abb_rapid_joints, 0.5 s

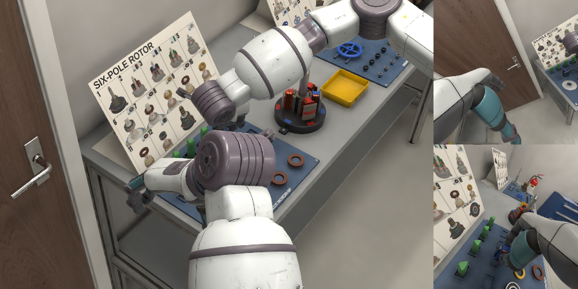R joints 127 24 -115 88 83 -102 163, 784 -157 98, 12 -1 -99, -16 -99 -1, 9, tips 22 38 153, 23 79 154, 9 55 79. L joints 122 75 -58 122 -96 95 -135, 587 356 437, 0 0 -100, -100 0 0, 119, tips 21 14 152, 30 -130 154, 6 -130 154. Torso joints 450. Camera 219 852 1242, 36 -60 -72, -86 -51 0
T_ROB_R: MoveAbsJ [127.0,24.3,-115.3,88.3,82.8,-102.4,162.6], vmax, fine, tool0;
T_ROB_R: g_MoveTo 8.8;
T_ROB_R: Set_thumb [21.6,37.8,152.6];
T_ROB_R: Set_index [23.3,79.0,154.3];
T_ROB_R: Set_middle [8.7,55.0,78.8];
T_ROB_L: MoveAbsJ [121.7,74.5,-58.2,122.2,-96.1,95.3,-134.9], vmax, fine, tool0;
T_ROB_L: g_MoveTo 119.0;
T_ROB_L: Set_thumb [21.4,13.5,151.9];
T_ROB_L: Set_index [29.9,-129.6,153.6];
T_ROB_L: Set_middle [5.8,-130.1,154.5];
Set_torso [449.6];

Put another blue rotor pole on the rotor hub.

T_ROB_R: MoveAbsJ [138.2,32.3,-114.8,100.3,76.6,-99.4,136.5], vmax, fine, tool0;
T_ROB_R: g_MoveTo 0.0;
T_ROB_R: Set_thumb [23.8,58.4,146.4];
T_ROB_R: Set_index [26.5,58.9,147.9];
T_ROB_R: Set_middle [8.8,55.4,78.6];
T_ROB_L: MoveAbsJ [121.7,74.5,-58.3,122.4,-96.2,95.3,-134.7], vmax, fine, tool0;
